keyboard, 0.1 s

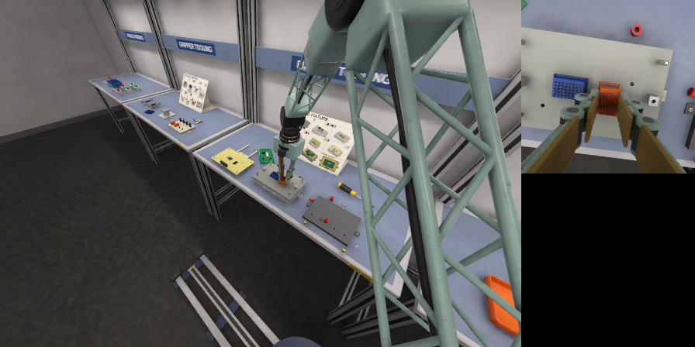R 127 645 666, 0 100 0, 76 0 -66, 29. Camera 1590, 0 68 73, 100 0 0

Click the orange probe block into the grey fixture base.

> f5 x9
